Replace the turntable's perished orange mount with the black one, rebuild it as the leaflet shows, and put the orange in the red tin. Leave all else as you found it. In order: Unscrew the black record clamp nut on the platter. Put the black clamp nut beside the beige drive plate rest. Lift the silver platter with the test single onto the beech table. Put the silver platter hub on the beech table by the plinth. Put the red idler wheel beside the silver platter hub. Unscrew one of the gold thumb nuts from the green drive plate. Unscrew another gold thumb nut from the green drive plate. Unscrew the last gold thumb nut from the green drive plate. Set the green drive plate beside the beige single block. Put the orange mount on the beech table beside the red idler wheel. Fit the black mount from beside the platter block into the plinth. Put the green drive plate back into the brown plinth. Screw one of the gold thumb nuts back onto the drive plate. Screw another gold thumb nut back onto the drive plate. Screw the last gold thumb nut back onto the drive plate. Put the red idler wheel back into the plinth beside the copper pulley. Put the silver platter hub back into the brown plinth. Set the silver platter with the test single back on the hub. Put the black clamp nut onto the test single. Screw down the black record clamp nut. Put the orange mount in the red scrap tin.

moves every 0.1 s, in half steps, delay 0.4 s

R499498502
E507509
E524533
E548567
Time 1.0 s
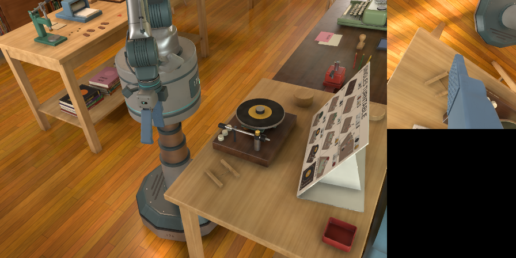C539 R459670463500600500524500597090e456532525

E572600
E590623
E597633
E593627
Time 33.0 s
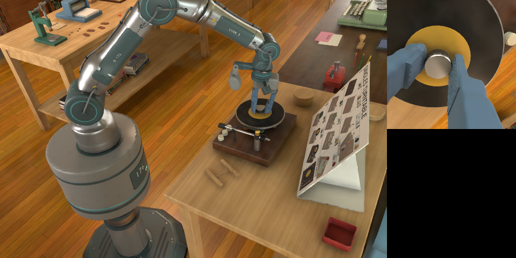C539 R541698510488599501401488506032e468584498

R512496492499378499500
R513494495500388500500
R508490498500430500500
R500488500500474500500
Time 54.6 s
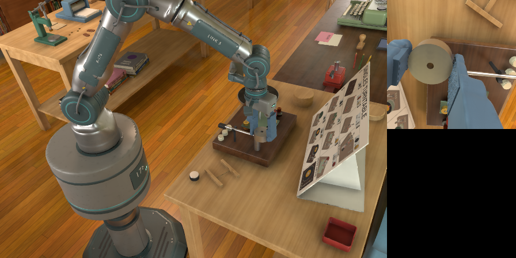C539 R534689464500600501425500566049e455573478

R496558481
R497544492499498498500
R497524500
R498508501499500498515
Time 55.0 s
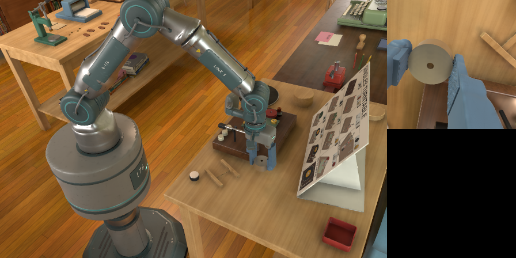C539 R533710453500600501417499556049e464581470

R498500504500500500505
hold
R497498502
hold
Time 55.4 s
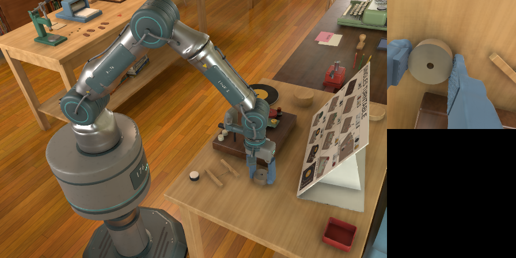C539 R532721450500600500416500554049e469587468

hold
hold
hold
hold
hold
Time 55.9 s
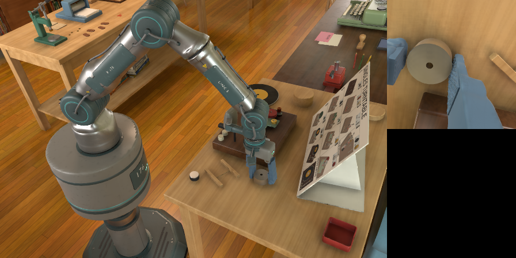C539 R532721451500600500416500554054e469587468

R498498501
hold
R498498504
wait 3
R497494499500500500504
R496488501
R496470501
R499450503
R504426514
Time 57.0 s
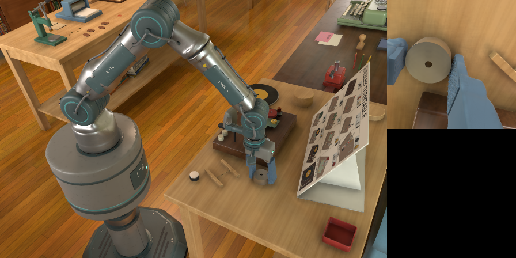C539 R532721451500600500416500554054e469586468

R507410529
R511402546501502502500
R512402556502502503503
R516402562
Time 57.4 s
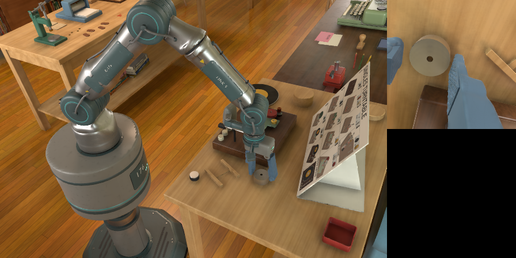C539 R532713451500600500416500554058e464582470

R516406565501502502500
R518422575502504503495
R522444588504504505500
R525482598504504504500
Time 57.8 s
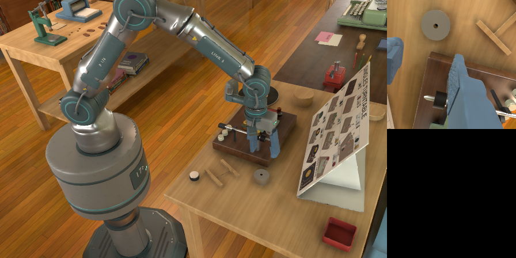C539 R534695460499600501416499555058e458576475

R527516602503504503505
R527536600503502503514
R526542598505502504500
R526544599505504504500
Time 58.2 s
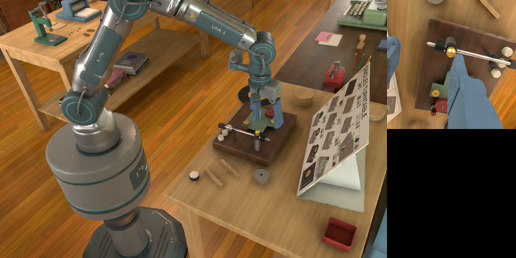C539 R538679476497600502418497557061e455572482

R527544598503504502485
R525544590504504500500
R521546575504502500500
R512548544
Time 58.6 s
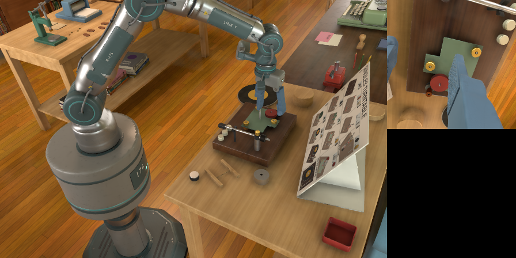C539 R545686500493600504419492559070e466581493

R505546518
R499528502
hold
R496496498
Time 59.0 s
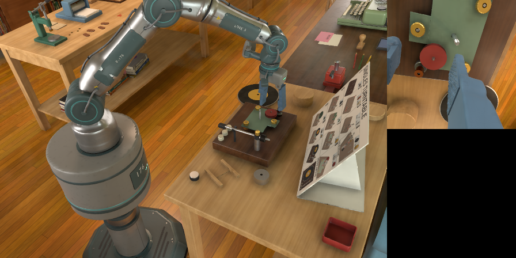C539 R550695517491599505421490560055e472587500

hold
hold
hold
R499496497
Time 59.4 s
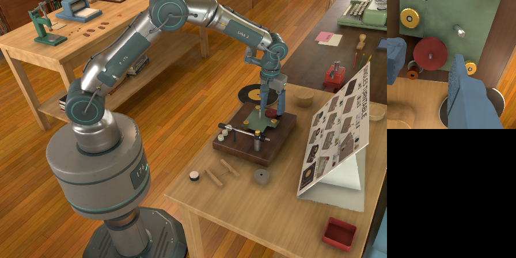C539 R551702519492599506421490560055e474591501

hold
hold
hold
R499506497
R499516497500502500500
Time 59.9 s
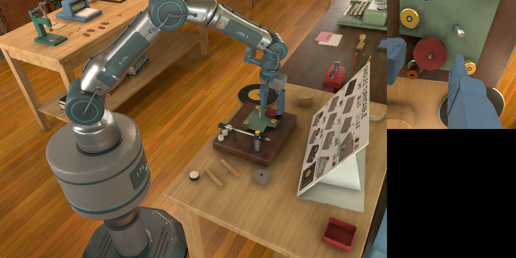C539 R551702519492599506421490560055e474591501

R499520497
R498518499500500500497
R498512499
R499506497500500500490
R499500497500500500504
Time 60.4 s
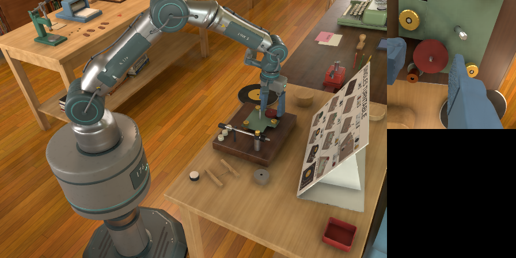C539 R551704519492599506421490561055e475592501

R499500497502500501493
R499498497
R500498496
hold
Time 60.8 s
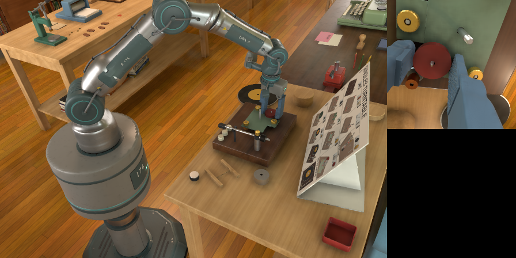C539 R552707519492599506421490561046e476593501

hold
hold
R498498499500500500493
hold
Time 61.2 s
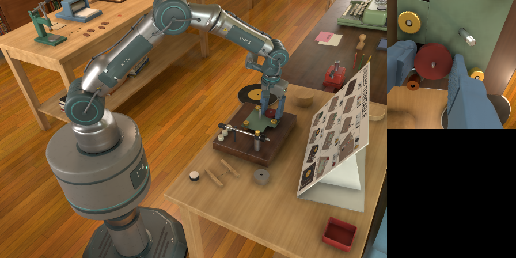C539 R552707518491599507421489561044e477594501

R498498499501500498504
hold
R498498499500500500500
hold
hold
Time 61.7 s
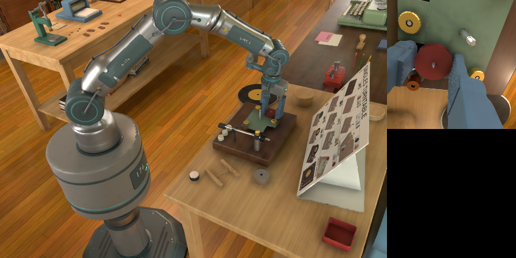C539 R552707518491599507421489561043e477594501

R496478499
R498456495500502500500
R494434483500514500500
R486430465500532500500
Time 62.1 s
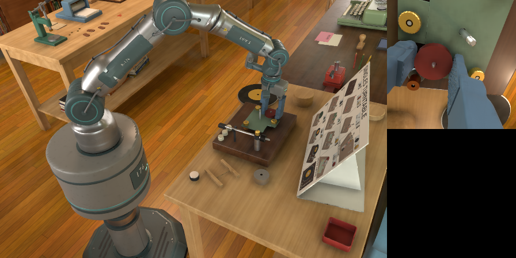C539 R552707518491599507421489561043e477594501

R476440435500558500500
R470458409500582500500
R467470397500594500500
R466474394500598500500
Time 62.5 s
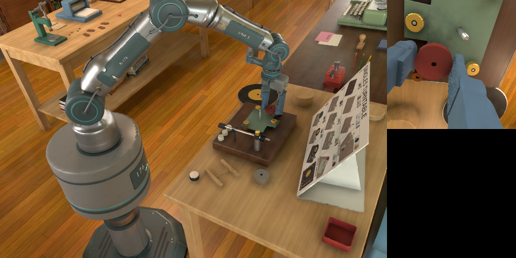C539 R552700517492599507424489564043e474590500

R462482392498598500500
R462490392498598501500
R464498391497598500500
R466504392497598500500
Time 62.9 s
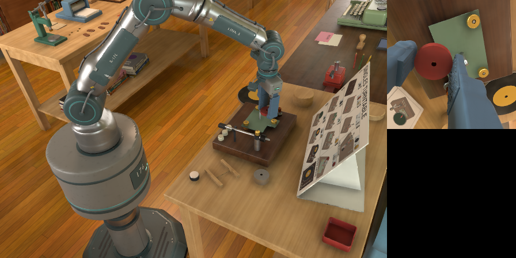C539 R546690500497599511469489594043e465580490

R466522396497596501500
R467540401498592499500
R468556410498584500500
R471566416496578500500
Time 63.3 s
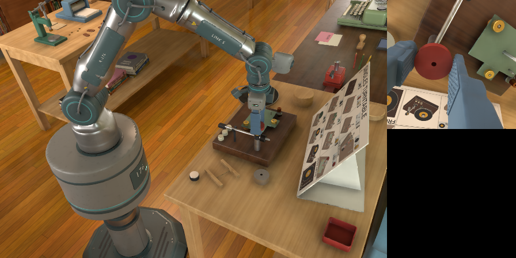C539 R538688474505599510549489586043e454572478

R475576420496574500500
R474576424498570500500
R477570436498558501500
R481560451498544501500
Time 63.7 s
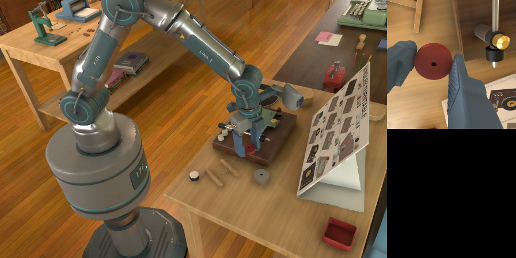C539 R531698454510599506592489537043e455574470

R490552473497526502500
R496542491497510500500
R500526500
R498510501500500500515
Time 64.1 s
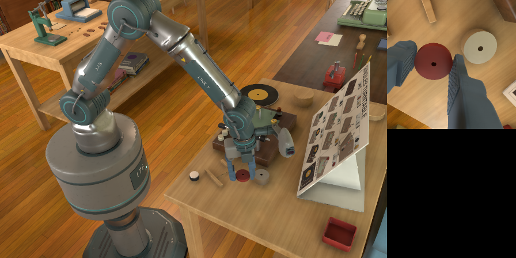C539 R526713438511599500599489491043e460580462

R498498501500500500505
R501498502
R501496502
hold
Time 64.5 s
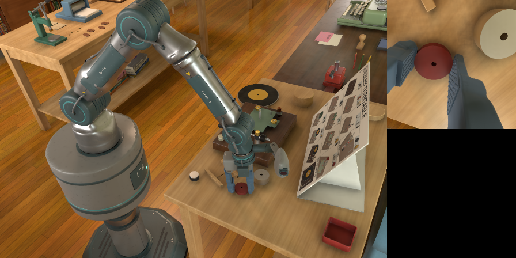C539 R526721436511599498598489483043e463583460

hold
hold
hold
hold
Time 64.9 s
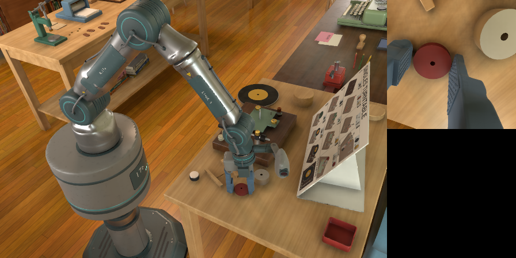C539 R526721436510599498598489483049e463583460

R498498501
hold
R498498504
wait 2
R498498501
hold
R498498501500500500504
R500496500
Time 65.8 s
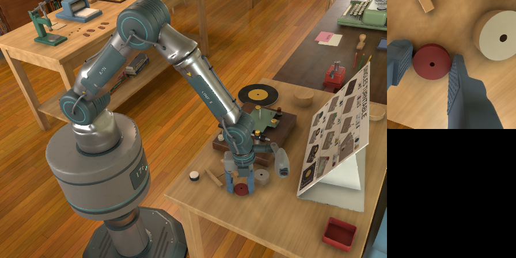C539 R526721436511599498598489483048e463583460

R502490499
R500482500
R501474504
R504452520500504500500
R509428540499508498478
R513418563497512497500
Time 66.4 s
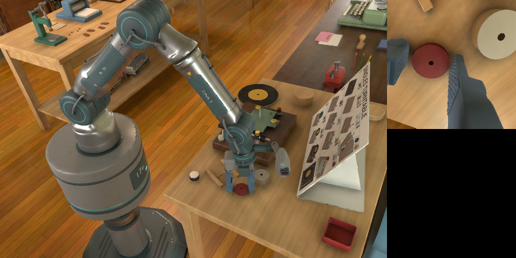C539 R527720436511599498598489483053e462583461

R516424577499514496500
R519428584500516497500
R521430584500516497500
R521438588500516497500
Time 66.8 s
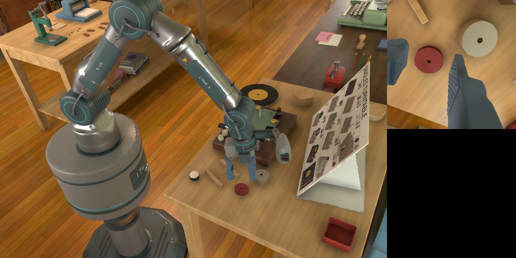C539 R528709442511599497597488479049e458578465

R521448592500518496500
R522464598500520496500
R523478601500520496500
R526492605499520497500
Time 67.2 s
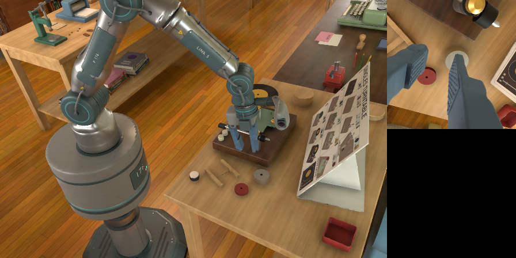C539 R532694459514599495593485467031e452570476

R525502605499520497500
R526510606499520496500
R525514605499520494500
R523520604499520496500
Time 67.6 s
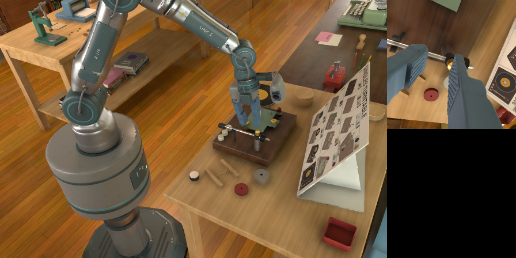C539 R538687480516598491587482454031e449568486

R523524602498520496500
R521528592498518496500
R516530575500516496500
R509536545
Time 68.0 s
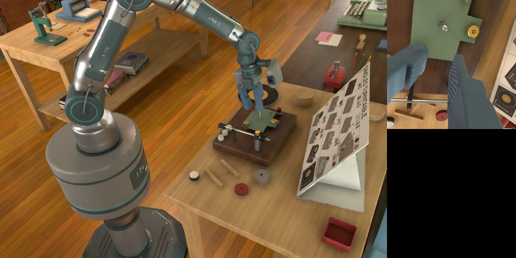C539 R544690503517598487578479442031e454572497

R503540518
R500528502500500500500
hold
hold
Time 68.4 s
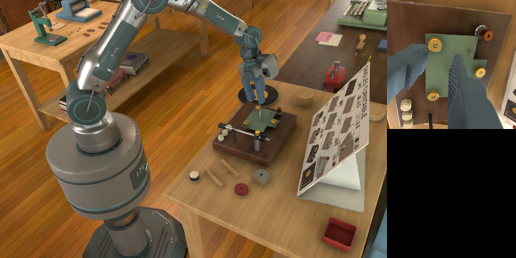C539 R548697522517597483570476433031e461579508

hold
hold
hold
R497496496
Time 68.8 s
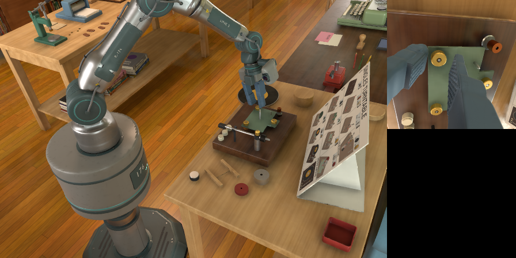C539 R549702523517597483570476432031e464583510

R497496494
hold
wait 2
R496506501
R496516501
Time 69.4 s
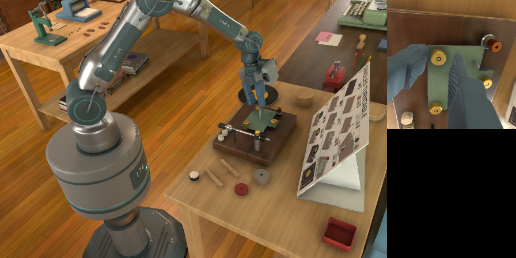C539 R549702522517597483570476432031e464583510

R498522498
R499518496502502498496
R497510496
R496504499500500500493
R496502503
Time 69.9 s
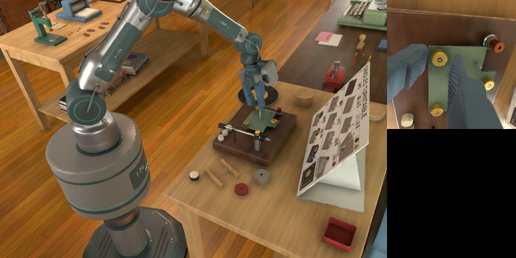C539 R548704523517597483570476432031e465583510

R496500503500500500483
R498500500
R498502498
hold
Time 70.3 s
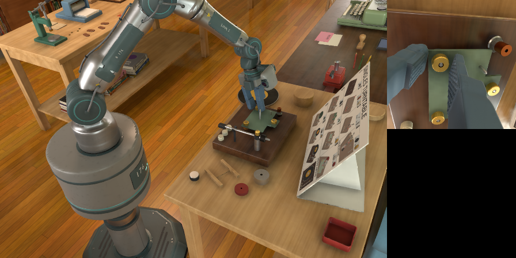C539 R548707522517597483569476432031e466585510

R498502498500500500492
hold
hold
R502502502500454500500
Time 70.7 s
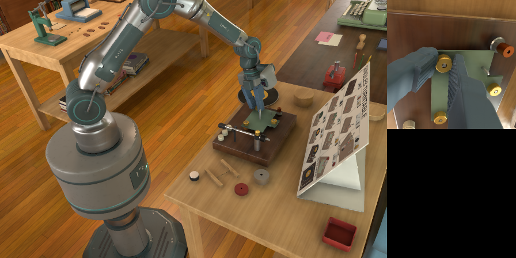C539 R548707523517597483569476432018e466584511

R503502508500410500500
R504502508500398500500
R501502508500404498500
R499502508501410498504
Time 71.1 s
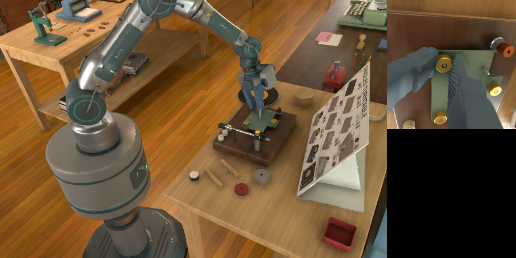C539 R548707523518597484571476434018e466584511

R498502508498410499500
R496502507498410499500
R494502508500410500500
R492502507500406500500
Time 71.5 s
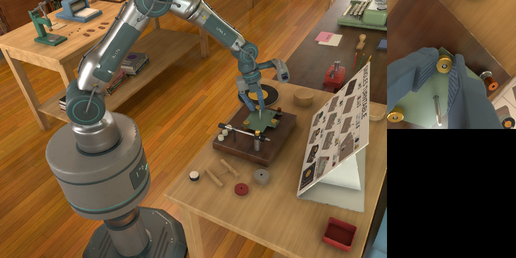C539 R549707525524597500597476498018e464582507

R490502506500402500500
R489502506500394500500
R486502504500386500500
R485502503502380500500
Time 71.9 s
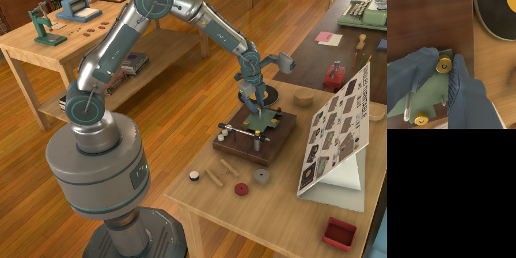C539 R548707527519597514578476558018e465581503

R485502500503378499500
R485504496503378500500
R485504495501380502500
R486504492500380500500
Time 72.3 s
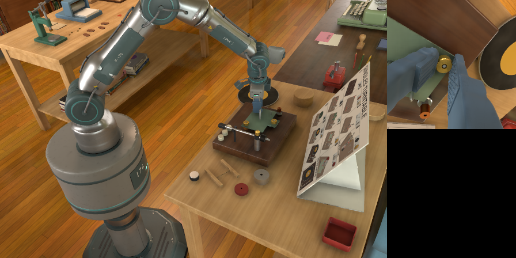C539 R546707528503597523512477596018e469585501

R488504489500378500500
R489504487500378502500
R492504486500378502500
R495504485499378502500
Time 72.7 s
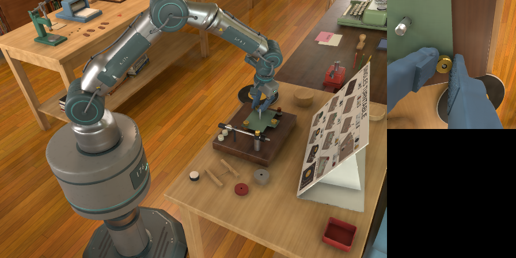C539 R543707527482597515425477562018e476593503

R498504486499380502500
R501504486499380501500
R504504486498378501500
R505504490498378501500
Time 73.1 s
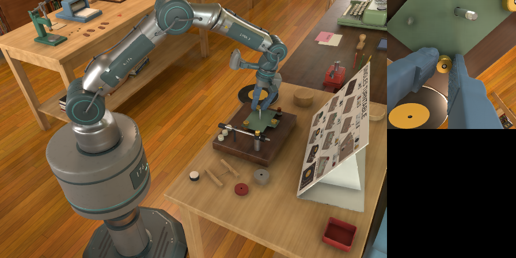C539 R543707525477597498403477491018e477596506

R508504492498380500500
R509504494498380500500
R508504497497384501514
R505502496499422502505
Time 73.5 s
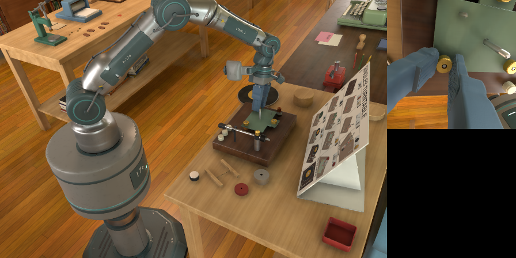C539 R544707523487597480446477419018e475595511

R500500494499474501511
R494496495500540500500
R486496495499592498500
R483496497499616499500
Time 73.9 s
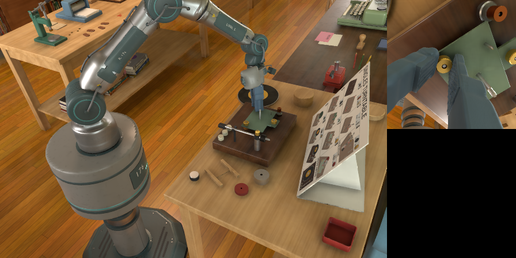C539 R546707522506597477524476406018e470589513

R482500501499620502500
R484498506499620502500
R486496510502620500500
R489496513502620500500
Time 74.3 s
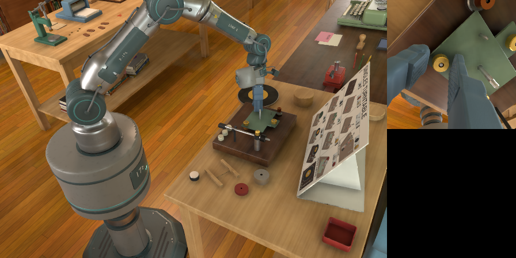C539 R545706521498597476487476404029e471590512

R490498511502620501500
R496500509501620502500
R496502508501620502500
R500502510502620501500
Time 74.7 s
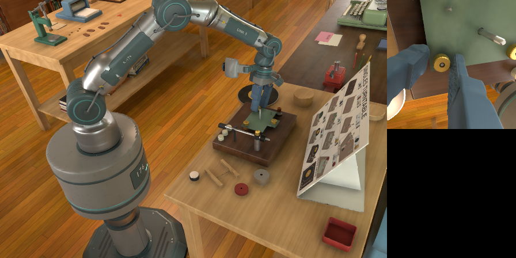C539 R542706524480597487417476449029e475595510

R503502508502622501500
R507502507500622500500
R506502506500622500500
R507502502502620500500
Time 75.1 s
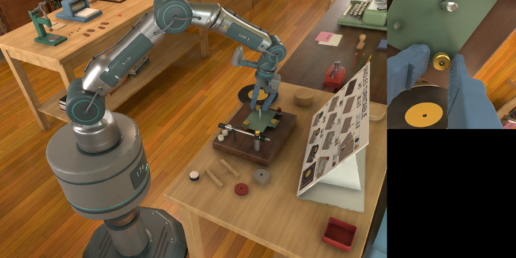C539 R542706527478597508408476532029e477595506

R509500500502620499500
R510500497502620499500
R509502494501620498500
R507502494501612498500
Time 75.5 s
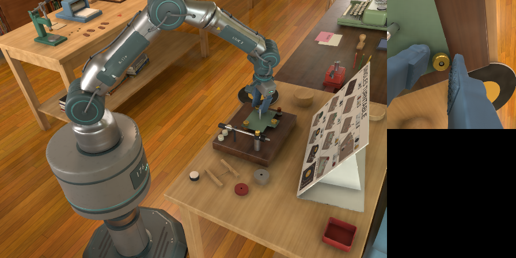C539 R545706529492597522468477592028e473590502

R504502493500602500500
R504502492500596500500
R502500491500592498500
R499500492499590498500
